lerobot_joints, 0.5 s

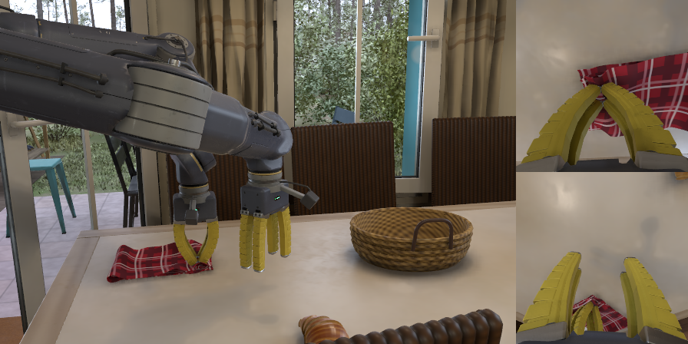R joints 76 13 -99 77 -128 91 82, 625 -17 835, 0 -1 -100, -67 -74 1, 69. L joints 85 26 -127 107 -125 64 -17, 490 134 778, 0 0 -100, -100 -4 0, 0. Camera 503 -939 1225, 11 97 -22, 99 -12 -2
{"right_j1.pos": 76.0, "right_j2.pos": 13.1, "right_j3.pos": -98.5, "right_j4.pos": 77.3, "right_j5.pos": -128.1, "right_j6.pos": 90.9, "right_j7.pos": 82.0, "right_grip.pos": 62, "left_j1.pos": 85.4, "left_j2.pos": 25.9, "left_j3.pos": -126.6, "left_j4.pos": 106.6, "left_j5.pos": -125.1, "left_j6.pos": 64.2, "left_j7.pos": -17.3, "left_grip.pos": 0}

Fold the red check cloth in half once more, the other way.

{"right_j1.pos": 76.0, "right_j2.pos": 13.1, "right_j3.pos": -98.5, "right_j4.pos": 77.3, "right_j5.pos": -128.1, "right_j6.pos": 90.9, "right_j7.pos": 82.0, "right_grip.pos": 62, "left_j1.pos": 86.1, "left_j2.pos": 25.6, "left_j3.pos": -125.9, "left_j4.pos": 104.0, "left_j5.pos": -122.1, "left_j6.pos": 64.1, "left_j7.pos": -20.8, "left_grip.pos": 11}
